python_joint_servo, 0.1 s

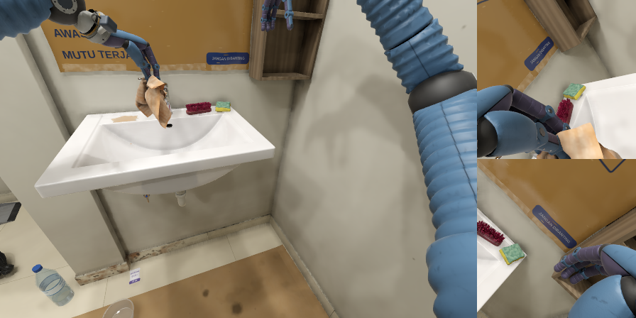R joints 117 49 -61 87 77 -105 33, 730 -387 1352, 0 0 -100, 100 0 0, 116, tips 15 -27 139, 23 111 142, 6 111 142, -11 112 137. L joints 116 35 -84 95 97 -53 24, 768 -17 1191, 8 -28 -96, -70 67 -25, 0, tips 10 -35 143, 24 -43 143, 10 -48 145, -10 -42 138. Torso joints 254. Camera 129 -35 1319, 78 -33 -53, -36 -93 4
right.servo_j([2.034, 0.862, -1.059, 1.512, 1.349, -1.827, 0.571])
right.gripper.move(0.116)
right.move_thumb(0.015, -0.027, 0.139)
right.move_index(0.023, 0.111, 0.142)
right.move_middle(0.006, 0.111, 0.142)
right.move_ring(-0.011, 0.112, 0.137)
left.servo_j([2.026, 0.612, -1.473, 1.666, 1.687, -0.931, 0.415])
left.gripper.move(0.000)
left.move_thumb(0.010, -0.035, 0.143)
left.move_index(0.024, -0.043, 0.143)
left.move_middle(0.010, -0.048, 0.145)
left.move_ring(-0.010, -0.042, 0.138)
torso.move(0.254)

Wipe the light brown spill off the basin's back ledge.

right.servo_j([2.028, 0.865, -1.060, 1.516, 1.349, -1.823, 0.572])
left.servo_j([2.020, 0.691, -1.480, 1.692, 1.642, -0.917, 0.488])
left.move_thumb(0.018, -0.079, 0.132)
left.move_index(0.016, -0.021, 0.130)
left.move_middle(0.005, -0.030, 0.135)
left.move_ring(-0.010, -0.043, 0.138)
torso.move(0.257)
